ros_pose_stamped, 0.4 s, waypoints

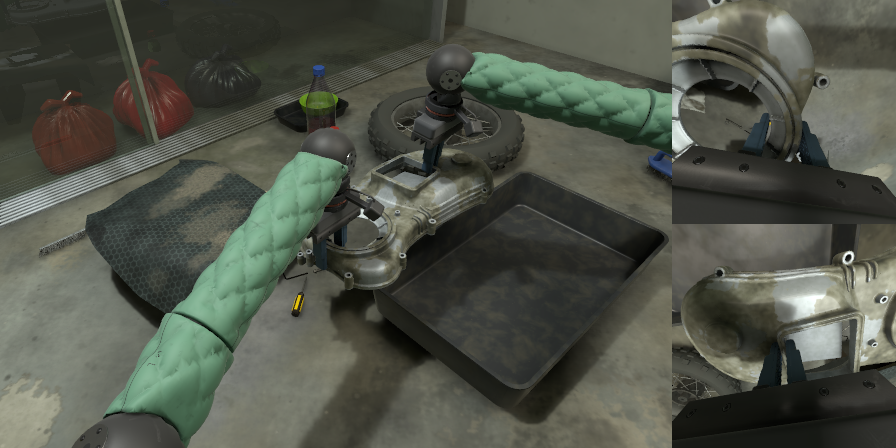R 789 -385 298, 10 2 -99, -9 100 1, 8. L 766 -91 242, -1 2 -100, -10 99 2, 38. Camera 233 342 870, 60 -50 -63, -66 -75 -3
right_pose: {position: {x: 0.7893, y: -0.3846, z: 0.2981}, orientation: {x: -0.044, y: 0.998, z: 0.006, w: 0.051}}
right_gripper: {position: 0.0084}
left_pose: {position: {x: 0.7661, y: -0.0912, z: 0.2418}, orientation: {x: 0.052, y: -0.999, z: -0.010, w: 0.002}}
left_gripper: {position: 0.0378}

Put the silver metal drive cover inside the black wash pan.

right_pose: {position: {x: 0.6856, y: -0.5001, z: 0.2810}, orientation: {x: -0.046, y: 0.998, z: 0.008, w: 0.053}}
right_gripper: {position: 0.0002}
left_pose: {position: {x: 0.6618, y: -0.2123, z: 0.2261}, orientation: {x: 0.042, y: -0.999, z: 0.002, w: 0.001}}
left_gripper: {position: 0.0005}
